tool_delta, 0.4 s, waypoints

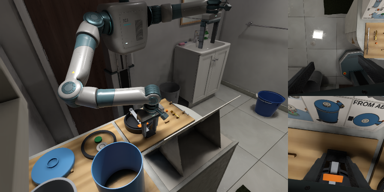R -3 621 580, -8 99 12, -84 0 -54, 54. L 368 277 952, 0 100 0, -75 0 -66, 128. Base. Camera 655, -3 56 83, 100 5 0

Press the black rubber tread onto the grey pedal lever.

R501500500502500500511 L500500500 B500500500
